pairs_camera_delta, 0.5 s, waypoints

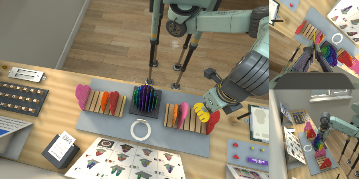R 246 62 534, 5 38 92, -92 39 -11, 3. Camera 1650, -6 -38 -92

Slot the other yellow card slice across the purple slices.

position x=-129 y=-13 z=+26 rotation rx=-1.7 ry=-12.0 rz=-30.3 grip=-2
